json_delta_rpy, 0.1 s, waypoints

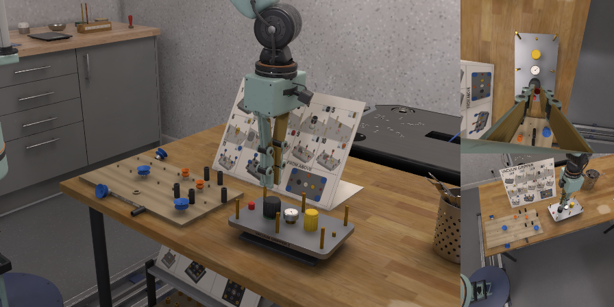R 885 360 158, -2 0 -100, 0 -100 0, 15. Base. Camera 1532 -523 650, -61 70 -37, 75 66 0

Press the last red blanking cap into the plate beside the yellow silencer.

{"arm": {"position": {"x": 31.5, "y": 4.3, "z": -2.5}, "rotation": {"roll": 0.3, "pitch": -1.1, "yaw": -4.7}, "grip": 0.04}}
